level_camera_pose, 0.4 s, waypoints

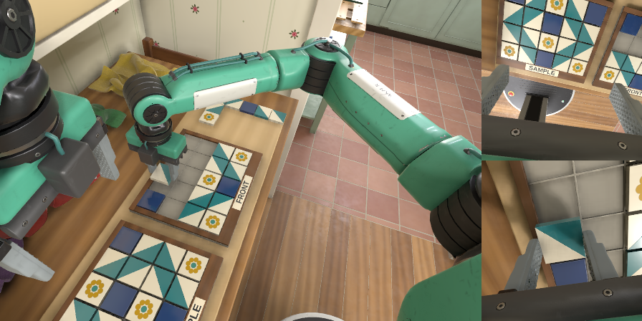R -131 533 380, 0 100 0, 94 0 -33, 45. L -148 280 138, 0 100 0, 25 0 97, 110. Base. Camera 1435, 7 78 62, 100 -9 0
R467633345500600500594500467045 L463570285500600500525500597110 B500500500

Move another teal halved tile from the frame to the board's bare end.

R482633383500600500594500467040
